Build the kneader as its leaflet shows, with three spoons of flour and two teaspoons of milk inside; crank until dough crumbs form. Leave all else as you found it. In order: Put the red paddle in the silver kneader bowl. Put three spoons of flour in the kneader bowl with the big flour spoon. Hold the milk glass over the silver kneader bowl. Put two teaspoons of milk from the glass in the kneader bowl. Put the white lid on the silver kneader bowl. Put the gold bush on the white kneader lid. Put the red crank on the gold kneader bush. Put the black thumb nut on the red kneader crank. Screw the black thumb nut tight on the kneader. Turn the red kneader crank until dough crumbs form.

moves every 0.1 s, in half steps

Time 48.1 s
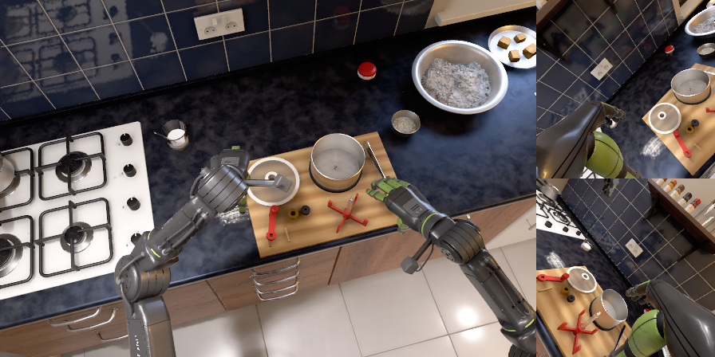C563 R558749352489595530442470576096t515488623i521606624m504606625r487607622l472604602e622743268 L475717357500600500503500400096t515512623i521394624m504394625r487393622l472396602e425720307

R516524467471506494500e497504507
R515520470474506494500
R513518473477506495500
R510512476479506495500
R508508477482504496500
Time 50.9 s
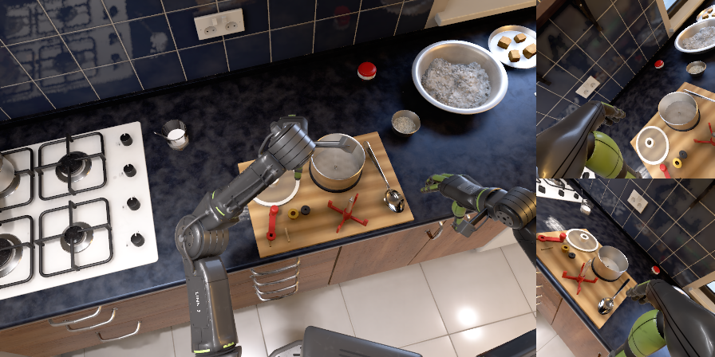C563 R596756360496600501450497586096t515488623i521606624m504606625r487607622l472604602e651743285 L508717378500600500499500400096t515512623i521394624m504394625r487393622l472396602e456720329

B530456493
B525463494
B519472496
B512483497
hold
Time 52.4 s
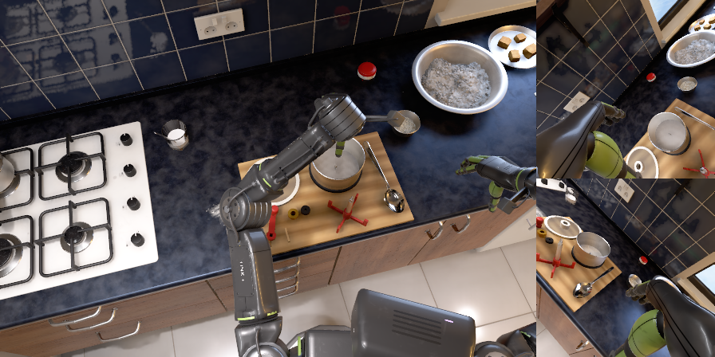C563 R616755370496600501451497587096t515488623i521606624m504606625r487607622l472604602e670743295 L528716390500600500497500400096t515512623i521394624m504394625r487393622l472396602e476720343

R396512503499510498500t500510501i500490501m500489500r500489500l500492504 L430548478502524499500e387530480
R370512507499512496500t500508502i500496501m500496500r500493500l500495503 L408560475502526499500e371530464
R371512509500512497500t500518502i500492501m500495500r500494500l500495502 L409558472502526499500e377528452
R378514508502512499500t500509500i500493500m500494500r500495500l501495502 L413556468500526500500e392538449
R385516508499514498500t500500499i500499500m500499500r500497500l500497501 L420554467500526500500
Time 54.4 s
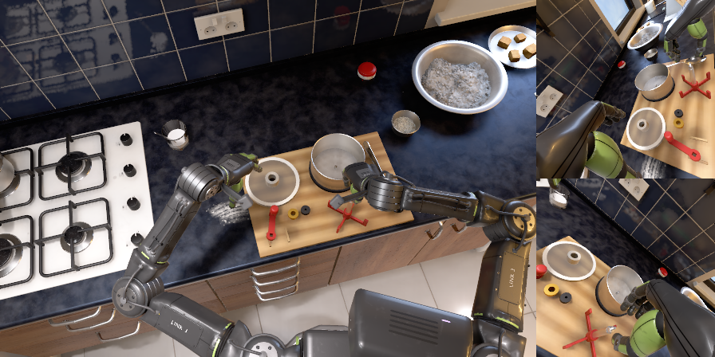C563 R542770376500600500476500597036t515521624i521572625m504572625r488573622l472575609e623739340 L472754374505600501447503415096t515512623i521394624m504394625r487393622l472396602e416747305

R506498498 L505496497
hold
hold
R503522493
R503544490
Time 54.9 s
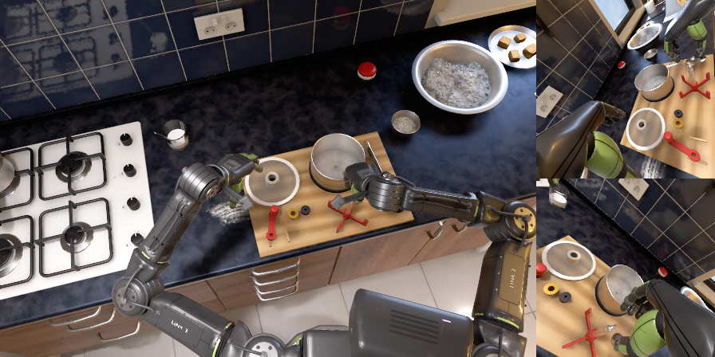C563 R542772376500600500476500597036t515521624i521572625m504572625r488573622l472575609e623740340 L473754373504600501447503415096t515512623i521394624m504394625r487393622l472396602e416747305

R503546493
R502540496
R502540499
R502538499
R503522498
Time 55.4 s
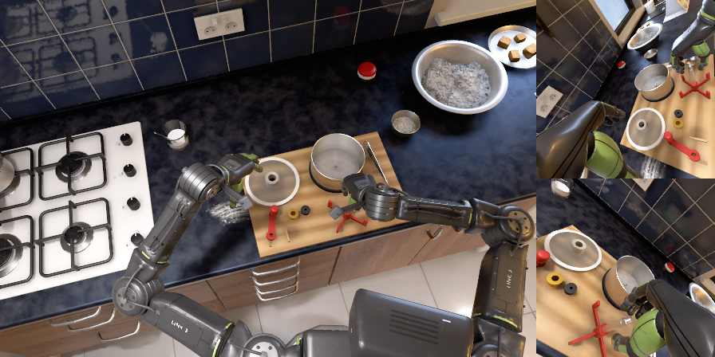C563 R542785375501600500476500597036t515521624i521572625m504572625r488573622l472575609e624747340 L473754373504600501447503415096t515512623i521394624m504394625r487393622l472396602e416747305

R503506498
hold
hold
Rt500505500i500496500m500496500r500495500l500495500
hold
Rt500505500i500496500m500496500r500495500l500495500
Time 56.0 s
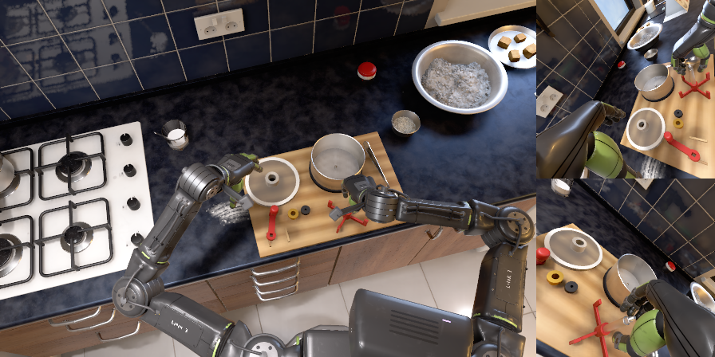C563 R543786375500600500476500597030t515525624i521569625m504569625r488569622l472572609e624748340 L473754373504600501447503415096t515512623i521394624m504394625r487393622l472396602e416747305

Rt500504500i500496500m500496500r500495500l500495500
Rt500504500i500496500m500496500r500495500l501495500
Rt500504500i500496500m500496500r500495500l501494500
Rt500504500i500496500m500496500r500495500l500494500
Rt500504500i500496500m500496500r500495500l500495500
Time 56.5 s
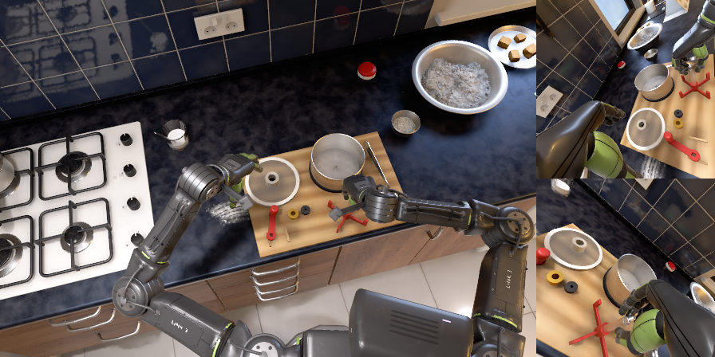C563 R543786375500600500476500597018t515531624i521563625m504563625r488562622l473563609e624748340 L473754373504600501447503415096t515512623i521394624m504394625r487393622l472396602e416747305

Rt500504500i500496500m500496500r500495500l500495500
Rt500504500i500496500m500496500r500495500l500495500
Rt500504500i500495500m500496500r500494500l500495500
Rt500504500i500495500m500495500r500494500l500494500
Rt500501500i500499500m499500500r500498500l500498500
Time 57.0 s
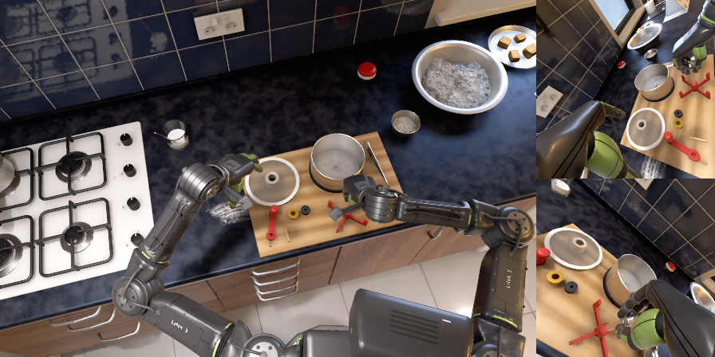C563 R542786375500600500476500597008t515535625i521557626m504558626r488553622l472555609e624748340 L473754373504600501447503415096t515512623i521394624m504394625r487393622l472396602e416747305

Rt501507498i500498499m500500499
Rt501513495i500496497m500499498
Rt501514495i499493497m501496498
hold
Ri499492497m500494498
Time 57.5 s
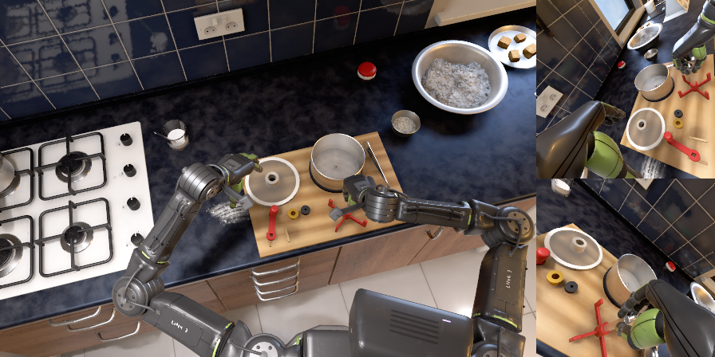C563 R543786375500600500476500597005t515538624i521558625m504559625r488553622l472555609e624748340 L473754373504600501447503415096t515512623i521394624m504394625r487393622l472396602e416747305

Rm500494498
hold
R504496499
hold
hold
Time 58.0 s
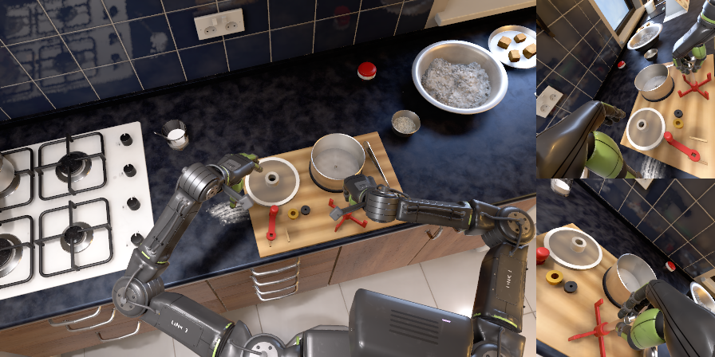C563 R543786376500600500476500597005t515538624i521557625m504558625r488553622l472555609e625748340 L473754373504600501447503415096t515512623i521394624m504394625r487393622l472396602e416747305

hold
R500484497
R500468497
R500448497
R502432496e496456501
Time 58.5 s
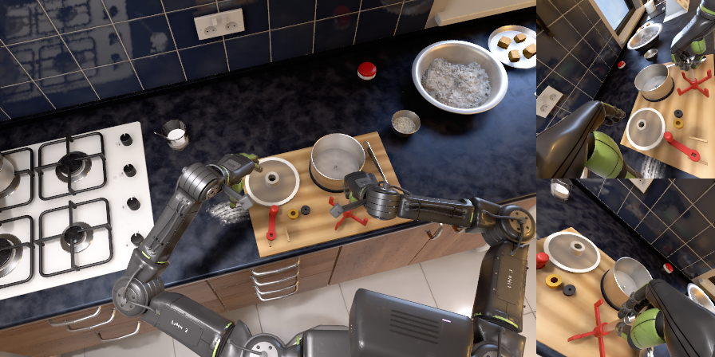C563 R543780376500600500476500597005t515538624i521557625m504558625r488553622l472555609e624745340 L473754373504600501447503415096t515512623i521394624m504394625r487393622l472396602e416747305

R504416495
R502408499
R498424521
R493446549
R489472574
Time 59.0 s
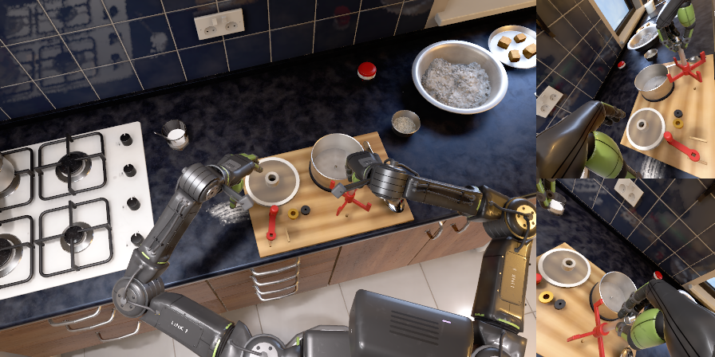C563 R542760381500600500476500597005t515538624i521557625m504558625r488553622l472555609e620733340 L473754373504600501447503415096t515512623i521394624m504394625r487393622l472396602e416747305

R485492589t499511496i500493498
R484502595
R486502594
R485502596e437492508
R486502591
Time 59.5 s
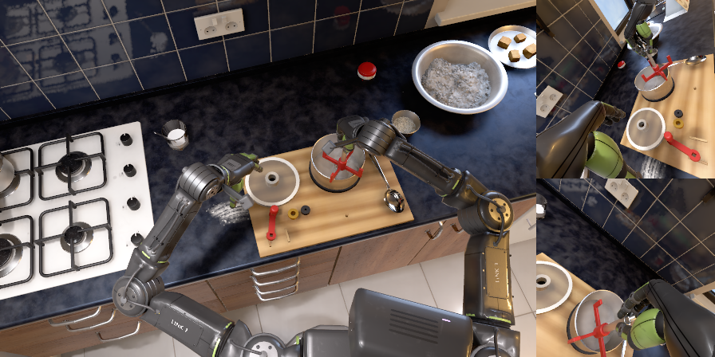C563 R538760407501600499476501597005t515538624i521557625m503559625r488553622l472555609e606733343 L473754374504600501447503415096t515512623i521394624m504394625r487393622l472396602e416747305

R494498556
R500498517
hold
hold
hold
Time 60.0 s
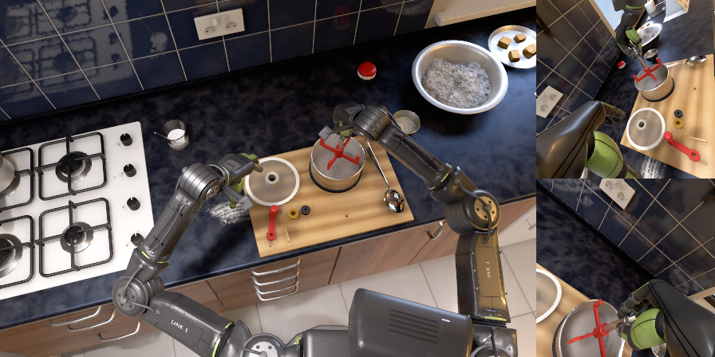C563 R537760415500600500476500597005t515538624i521557625m503559625r488553622l472555609e601732344 L473754373504600501447503415096t515512623i521394624m504394625r487393622l472396602e416747305

Rm501493497
R499498498
hold
hold
hold
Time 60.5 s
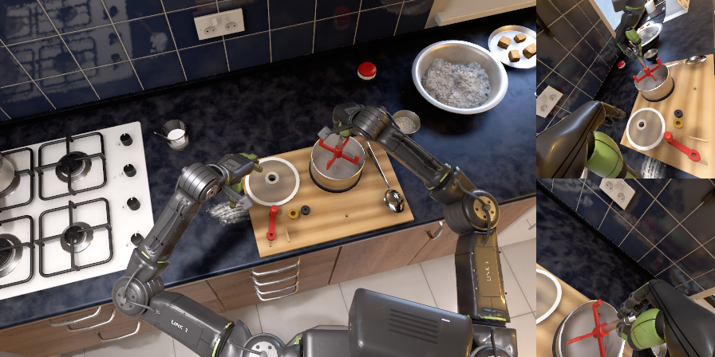C563 R536760415500600500476500597005t515538624i521557625m504559625r488553622l472555609e600733344 L473754374504600501447503415096t515512623i521394624m504394625r487393622l472396602e416747305

R500524497502500499500
R499552498503500498500
R500564500503500498500
R504560502503500498500
R504550502503500498500
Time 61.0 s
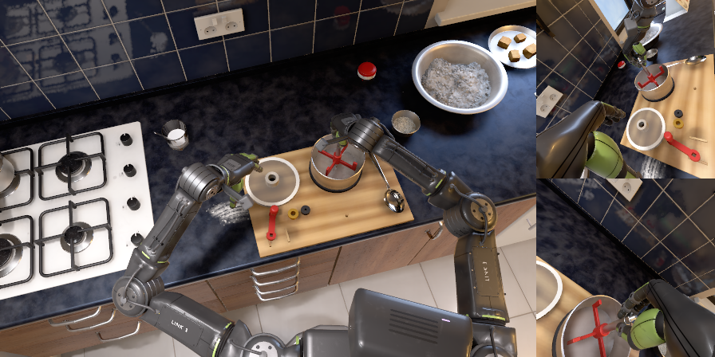C563 R536773415502600502476498597005t515538624i521557625m504559625r488553622l472555609e602740345 L473754374504600501447503415096t515512623i521394624m504394625r487393622l472396602e416747305

R502536499
R503524498
R505520497
R505518497
R502516496
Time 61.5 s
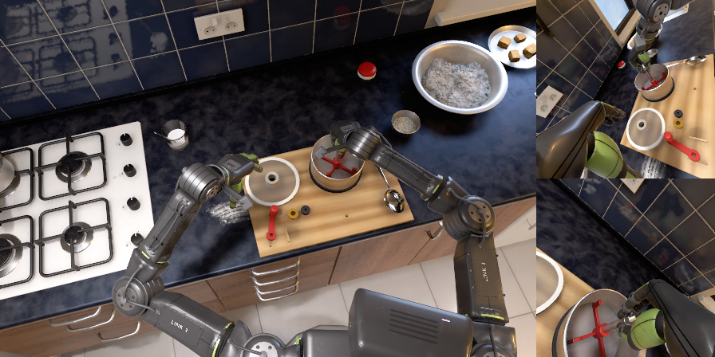C563 R537781416503600503476498597005t515538624i521557625m504559625r488553622l472555609e603744345 L473754373504600501447503415096t515512623i521394624m504394625r487393622l472396602e416747305

R500516497t501510497
R502514499e500500500
R502508499e497498500
hold
R502500496
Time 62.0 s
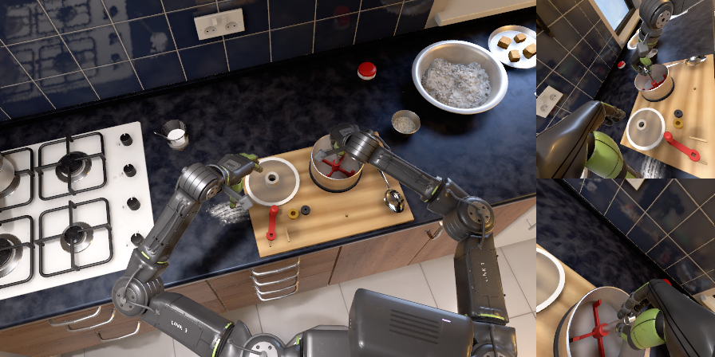C563 R536784416503600503476498597005t515537624i521556625m504558625r488553622l472555609e603745345 L473754373504600501447503415096t515512623i521394624m504394625r487393622l472396602e416747305

hold
Rt500509497i499496498m500495497
Rt500503499i500499499m500498499
Rt500499500i500501500m500501500r500501500l500501500
Rt500497500i500503500m500503500r500504500l500504500
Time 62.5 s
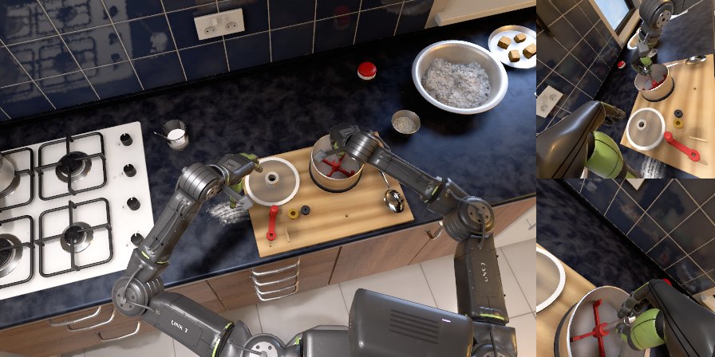C563 R536785415503600503476498597007t515536624i521557625m504559625r488554622l472555609e603745345 L473754373504600501447503415096t515512623i521394624m504394625r487393622l472396602e416747305

Rt500495500i500505500m500505500r500506500l500506500
Rt500484500i500516501m501511500r500519500l500519500
Rt500486500i500513501m500512500r500516500l500516500
Rt500491500
Rm500503500l501504499
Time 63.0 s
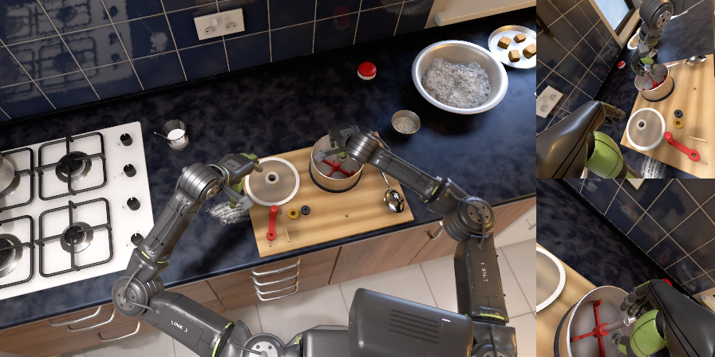C563 R537785415503600503476498597036t515521624i521572626m504573625r488572622l472574609e603745345 L473754373504600501447503415096t515512623i521394624m504394625r487393622l472396602e416747305

hold
Rl500501500
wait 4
R503498498
hold
hold
hold
R503462498
R506426498
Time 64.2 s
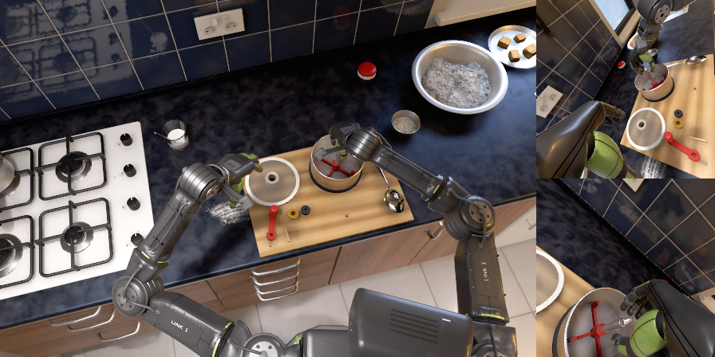C563 R537779416503600503476498597037t515521624i521572626m504572625r488573622l472575609e603744345 L473754374504600501447503415096t515512623i521394624m504394625r487393622l472396602e416747305

R508416494502496499500
R513430491500486500500t500501500i500499500l500499500
R530454486500468500500
R546478482498452501500
R555494478498442501500m500499500
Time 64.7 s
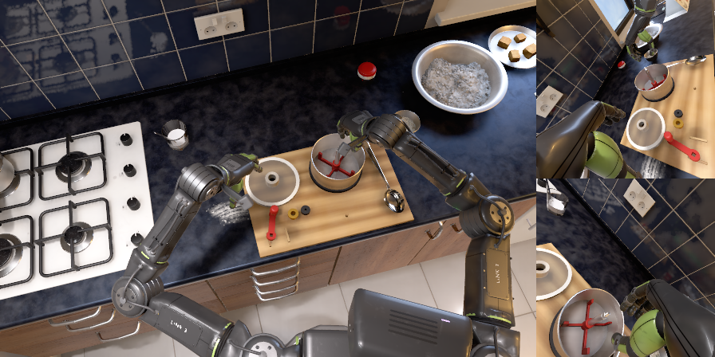C563 R544767412502600504450498586035t515522624i521572626m504572625r488573622l472575609e611739343 L473754373504600501447503415096t515512623i521394624m504394625r487393622l472396602e416747305

R557498476497438500500i500499500m500501500r500499500l500499500
R554498476497436500500t500501500m500499500e545516487
R554498476497436500500m500501500e533512491 Le499498498
R555498478497436500500t500505499i500497499m500499500e520510493
R558498478497434500500t500499500i500499500m500501500r500499500l500499500
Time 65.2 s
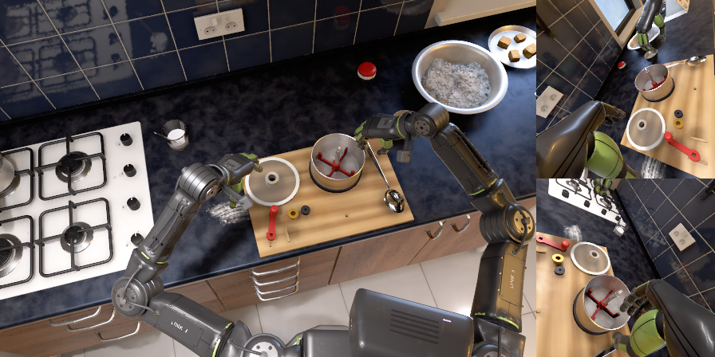C563 R559767406501600502409500542031t515524624i521569625m504572625r488572622l472574609e623743340 L473754373504600501447503415096t515512623i521394624m504394625r487393622l472396602e416746304

R558502478497434500500t500503500i500498500m500499500
R555502480497436500500t500498500i500501500m500501500
R549506479497440500500t500503500i500498500m500499500
R544512479497446500500t500499500i500501500m500498500
R539524482497454500500
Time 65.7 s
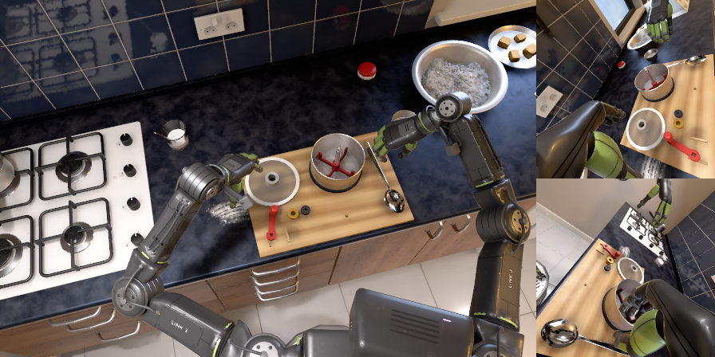C563 R572769401500600501401500488030t515524624i521569625m504571625r488571622l472573609e621744341 L473754373504600501447503415096t515512623i521394624m504394625r487393622l472396602e416747304

R531536485499464498500t500499500i500501500m500501500
R520554490499476498500m500499500
R514572495500488500500m500499500
R507582495500496500500
R504580495e509534496
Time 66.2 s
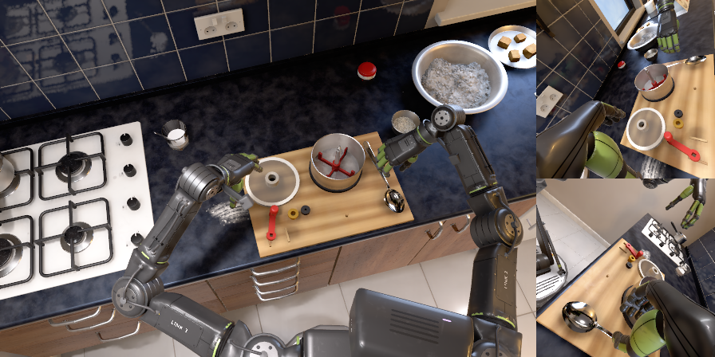C563 R575788399500600500404500472031t515524624i521570625m504570625r488571622l472573609e621752341 L473754374504600501447503415096t515512623i521394624m504394625r487393622l472396602e416747304

R502548496e503520498
R502512496e498508501
hold
hold
R502520499r500497500l500497500
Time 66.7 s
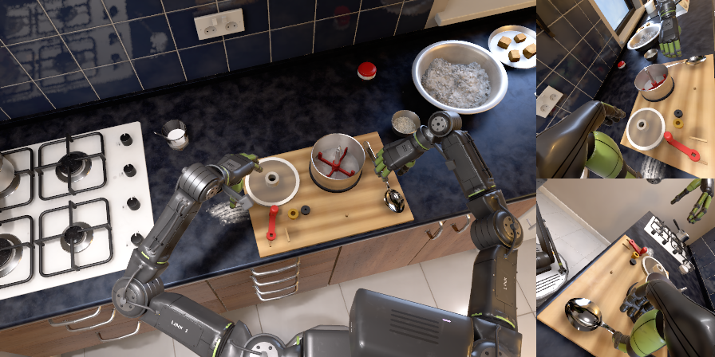C563 R575792399500600500404500472031t515524624i521570625m504570625r488571622l472573609e622755340 L473754373504600501447503415096t515512623i521394624m504394625r487393622l472396602e416747304

R502540499t500504500i500498500m500499500r500496500l500495500
R500546497t500503500i500496500m500496500r500496500
R499542498t500499500i499500500m500501500
R499534498t500504499i500497499m500499500
R500528497t500502500i500499500m500498500
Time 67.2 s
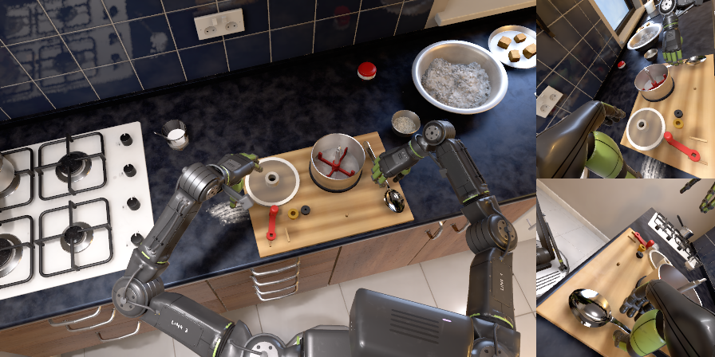C563 R575804399500600500404500472025t515527624i521566625m504568625r488566622l472568609e621761339 L473754374504600501447503415096t515512623i521394624m504394625r487393622l472396602e416747304

R502524499t500504500i500498500m500498500
R503522498t500507498i500496499m500498499
R503514498t500498500i500501500m500501500
Rt500502500i500499500m500499500
Rt500505499i500497500m500498500
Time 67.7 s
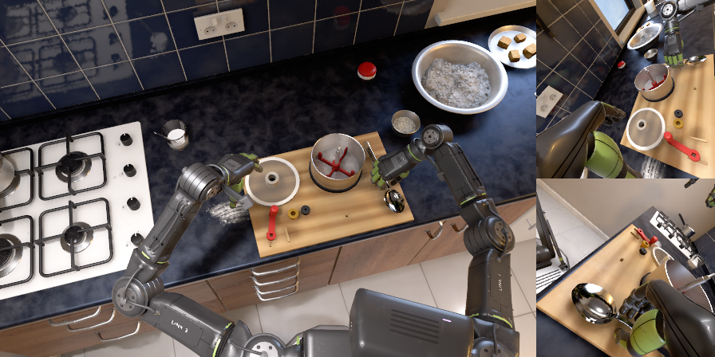C563 R575808399500600500404500472020t515531623i521565625m504566625r488566622l472568609e620763339 L473754373504600501447503415096t515512623i521394624m504394625r487393622l472396602e416747304

Rt501511497i500494498m500496499
Rt500500502i500497501m500496501r500494500l501495500
Rt499497502m500497501
Rt499497502i500499501m500497501r500494500l500495500
Rt500503501i500495500m500495500r500494500l500495500
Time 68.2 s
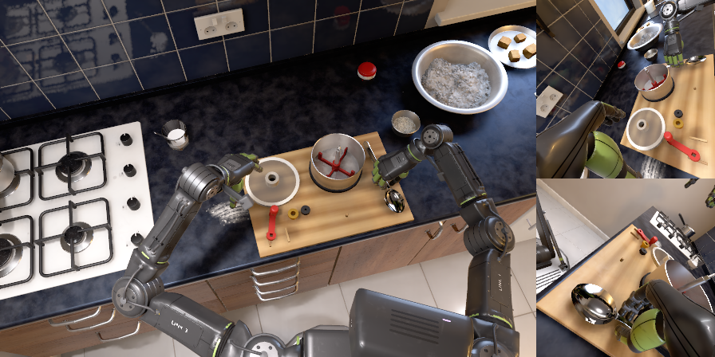C563 R575808399500600500404500472012t515534624i521560625m504561626r488560622l472562609e620763339 L473754373504600501447503415096t515512623i521394624m504394625r487393622l472396602e416747304

Ri500494500m500495500r500494500l500495500
Rt500505500i500495500m500495500r500494500l500495500
Rt500501500i500494500m500495500r500499499l500495500
Rt500501499i500498500m500495500l500495500
R500492497t500506498i500497498m500500499r500498499l500494500
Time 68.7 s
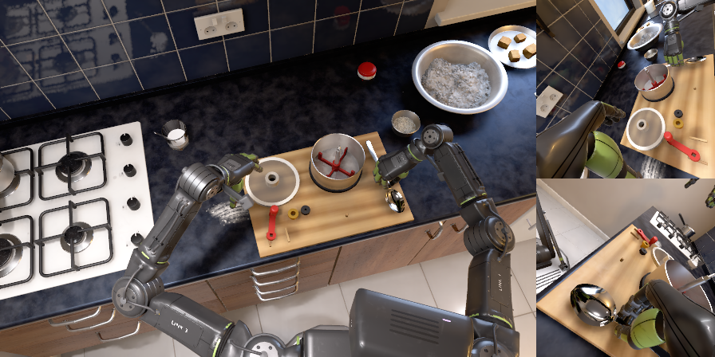C563 R575808399500600500404500472005t515534625i521554626m504553626r487556621l472554609e620763339 L473754373504600501447503415096t515512623i521394624m504394625r487393622l472396602e416747304

R500486497t501512497i500497498m500500499r500499500
R502480499t501515496i500495498m500499499
R500480497i499493498m500498499r500498499
Ri499491497
R502494496t500508497r501497499
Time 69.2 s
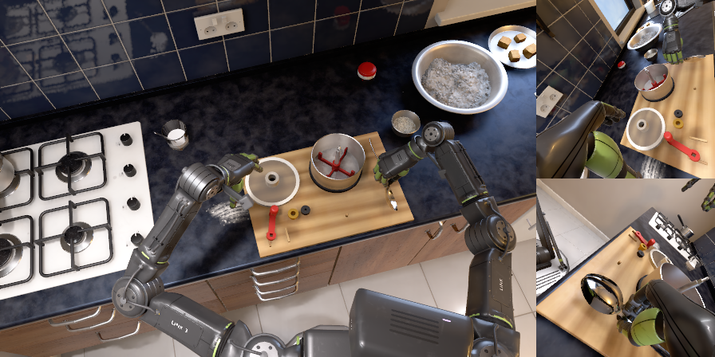C563 R575805399500600500404500472000t515543623i521553625m504552624r487554621l472551609e620761339 L473754373504600501447503415096t515512623i521394624m504394625r487393622l472396602e416747304

Ri500494498m500499500r501499500
Rl500499500
R502498496500504500500t501508497
R503498490500524500500
R506498484500544500500l501499500e563518472
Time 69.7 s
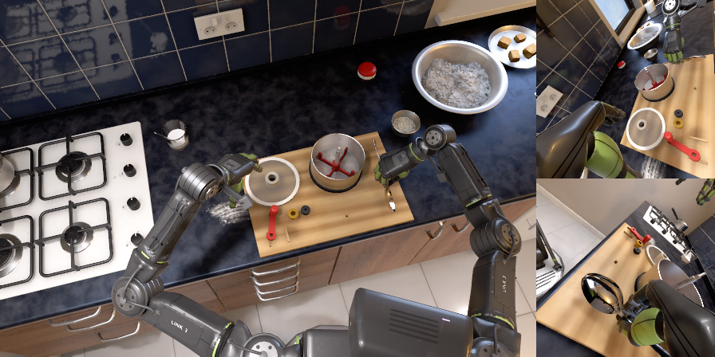C563 R575805398500600500401500485000t516543623i521553625m504552624r488554621l472550609e624763338 L473754374505600501447503415096t515512623i521394624m504394625r487393622l472396602e416747304

R505498479501554502500e575514464
R503498476501558502500e568516461
R503498476500558500500e558512464
R502496479498556501500
R502498479500556503500
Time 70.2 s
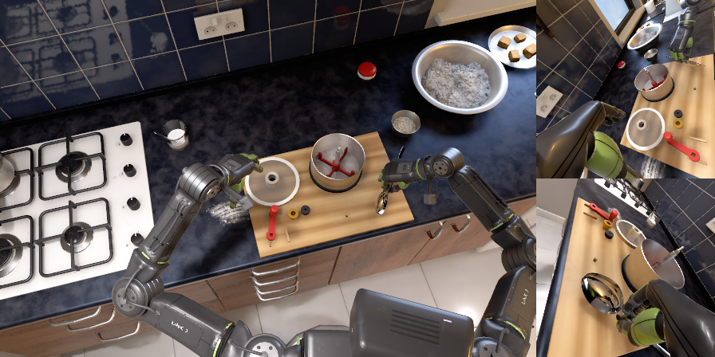C563 R576805393500600500407500537000t516543623i521553625m504552624r488554621l473550610e642766327 L473754373504600501447503415096t515512623i521394624m504394625r487393622l472396602e416747304

R503498480501558502500
R503498483500558500500
R503498483498556501500
R502498482498556501500
R502498482500556500500
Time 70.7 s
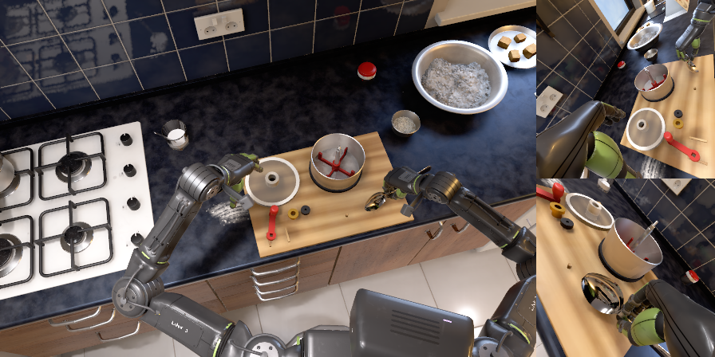C563 R576805388500600500440500580000t516543623i521553625m504552624r488554621l473550610e649766321 L473754373504600501447503415096t515512623i521394624m504394625r487393622l472396602e416747304

R501496484500558500500
R502496486500558500500
R502498486498556501500
R501498487498556501500
R502498489497558502500
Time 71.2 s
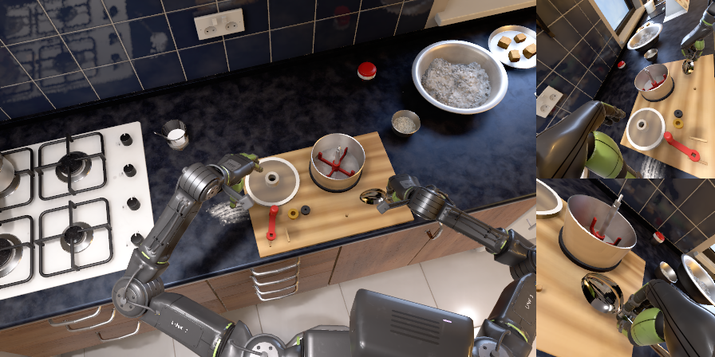C563 R576805385499600499490501599000t516543623i521553625m504552624r488554621l473549610e646769322 L473754373504600501447503415096t515512623i521394624m504394625r487393622l472396602e416747305

R502498489496556501500e467504523
R503498490494556502500e464502526
R501498492492556503500e461506525
R501500492492556503500
R501500494492556503500
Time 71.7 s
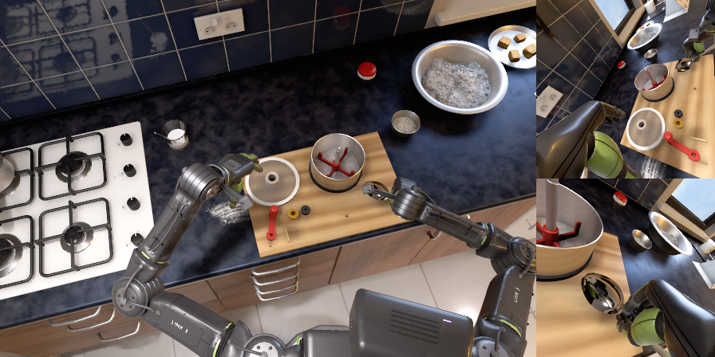C563 R576805383495600495542507590000t516543623i521553625m504552624r488554621l473549610e637771328 L473754373504600501447503415096t515512623i521394624m504394625r487393622l472396602e416747305

R501500494491556504500e462498522
R503500493489554505500r499500500e473474524
R503500493490552507500e482462523
R503500493490550507500e482466520
R504500495490546510500r500499500e488472514
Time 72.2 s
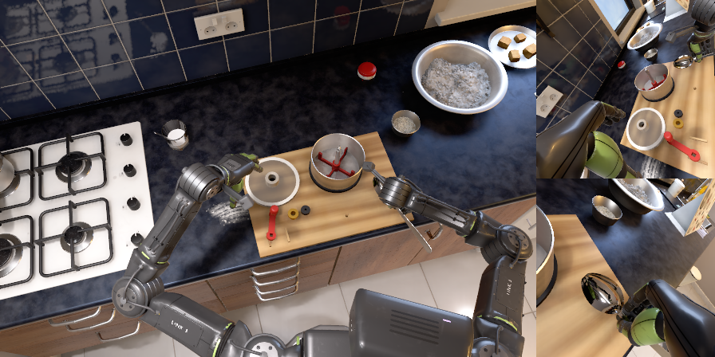C563 R576806381485598490580518558000t516543623i521553625m504552624r487554621l473549610e630765334 L473754373504600501447503415096t515512623i521394624m504394625r487393622l472396602e416747305

R505504497488540514500e496476508
R505508497488530518500e507478503
R505510497490522520500r500498500e513486498
R504510495492512513500e510490497
R502508496496506505500e504492499
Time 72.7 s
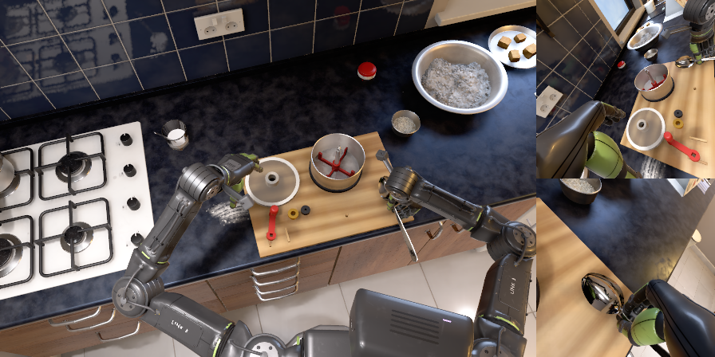C563 R576809381469594487587534537000t516543623i521553625m504552624r487553622l473549610e632760335 L473754373504600501447503415096t515512623i521394624m504394625r487393622l472396602e416747305

Rr501498499
R502500499
hold
hold
Rt501506498i499496499r500499500
Rt500502500i500499500
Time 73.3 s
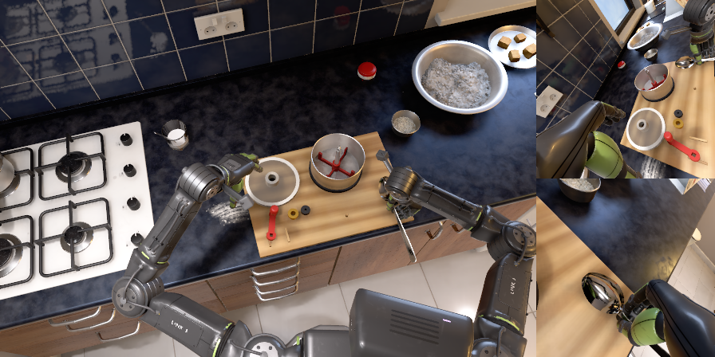C563 R576809381469594487587534536000t516543623i521553626m504552624r488553622l473549609e632760335 L473754373504600501447503415096t515512623i521394624m504394625r487393622l472396602e416747304

Rt500499500i500501500m500501500r500501500l500501500e501488502
Rt500498500i500502500m500503500r500503500l500503500
Ri500501499r500502500
hold
Rt500498499i500502499m500502500r500502500l500502500
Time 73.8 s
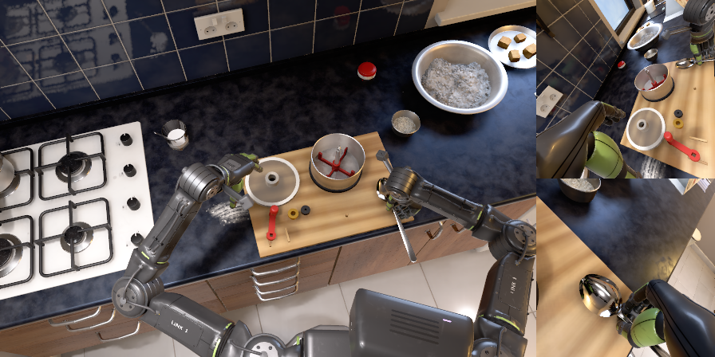C563 R576809381469594487587534536000t515540624i521555625m504554624r488555622l473552609e632759335 L473754373504600501447503415096t515512623i521394624m504394625r487393622l472396602e416747304

R500496497t500498500i500502500
Ri500502500e501490502
hold
R503498498t500497500i500503500m500503500r500504500l500506500
Rt500496500i500503500m500504500l500507500
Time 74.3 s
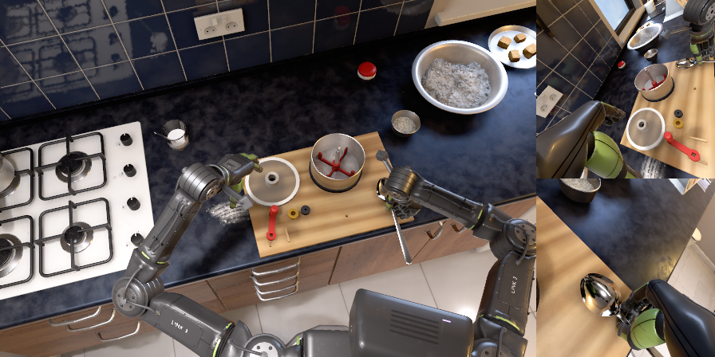C563 R576809381469594487587534536005t515538624i522559625m504557624r488558622l473555609e633757335 L473754373504600501447503415096t515512623i521394624m504394625r487393622l472396602e416747305

Rt500496501m500503501
Rm500502501l500505500
Rt500495500i500503500m500504500r500503500l500506500
R502496499t500496500m500504500
Rl500503500
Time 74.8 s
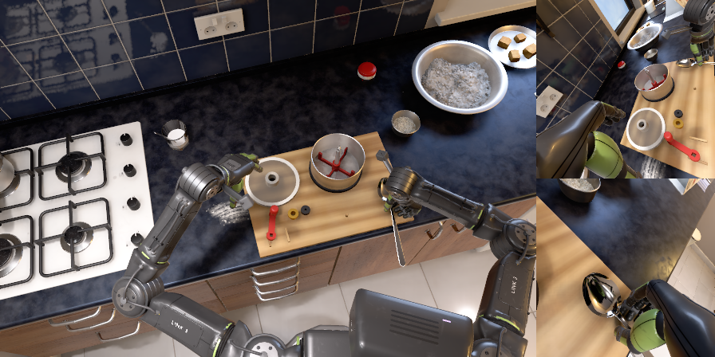C563 R576809381469594487587534536017t515531624i522563625m504563625r488563622l473565609e633757335 L473754373504600501447503415096t515512623i521394624m504394625r487393622l472396602e416747305

R500496497i499501500
Rt500496500i499503500m500503500r500504500l500504500
Ri500503500
hold
hold
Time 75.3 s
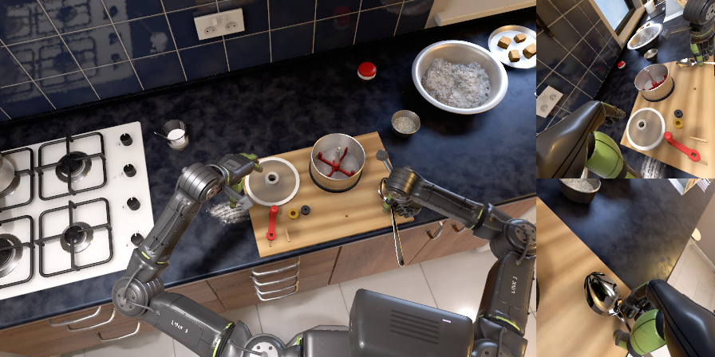C563 R576809380469594487587534536025t515527624i521566625m504566625r488567622l473569609e633757335 L473754373504600501447503415096t515512623i521394624m504394625r487393622l472396602e416747305

Rt500497500i500504500m500504500r500503499l500503500
R502496499
hold
Rr500501500
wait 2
R504470495500500503500e504470502
